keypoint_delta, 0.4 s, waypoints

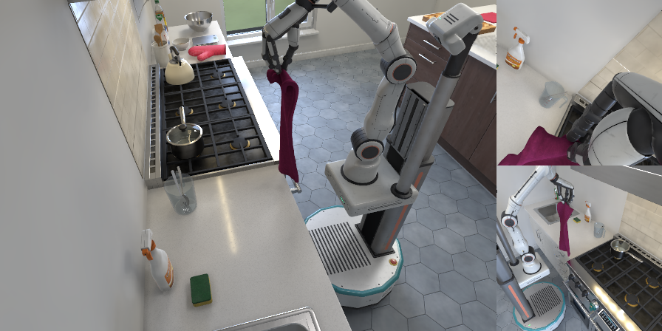R 81 486 992, -1 100 0, -98 -1 -21, 1, tips 18 52 176, 28 74 179, 5 75 180, -18 70 172, -39 73 155. Camera 1962, -4 69 72, 100 6 0

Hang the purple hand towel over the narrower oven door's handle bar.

R559493640499500501508500503t508541482i499474489m501483492r500500501l500500500
